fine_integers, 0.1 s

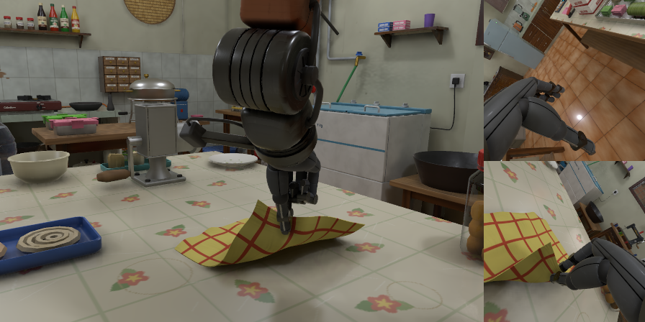R 129 -502 59, -6 -4 -100, -87 -49 7, 0, tips 13 31 106, 15 42 105, 5 38 52, -8 36 47. L 614 -6 243, 0 0 -100, -100 0 0, 81, tips 13 10 103, 18 -89 104, 3 -89 105, -11 -90 102. Camera 437 -160 232, -56 -80 -21, -82 57 1
12881,-50206,5853,26599,-15434,-409,0,1270,3107,10569,1453,4206,10524,520,3788,5248,-827,3605,4686,61388,-596,24278,-22213,22213,9,8060,1260,1028,10332,1776,-8899,10427,338,-8948,10526,-1057,-9014,10208

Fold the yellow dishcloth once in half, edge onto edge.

13278,-49600,5671,26674,-13578,-1222,0,1452,5054,9857,1702,2655,9845,520,3790,5238,-823,3530,4750,61397,-606,24274,-22214,22215,6,8060,1260,1028,10332,1776,-8899,10427,338,-8948,10526,-1057,-9014,10208
